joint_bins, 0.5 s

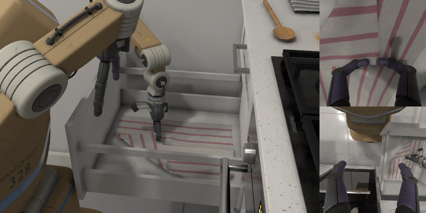R joints 163 -17 -114 47 56 116 -151, 327 44 834, -12 0 -99, 0 100 0, 126, tips 0 -74 146, 0 74 147. L joints -37 119 41 121 -65 2 69, 376 405 440, 0 0 -100, -26 97 0, 17, tips 0 19 130, 0 -15 130. Torso joints 59. Camera 543 -623 1245, -13 83 -55, 99 15 0

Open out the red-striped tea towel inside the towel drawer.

128 128 128 128 128 128 128 255 128 128 128 128 128 128 126 132 130 130 130 128 134 0 128 123 128 128 133 128 128
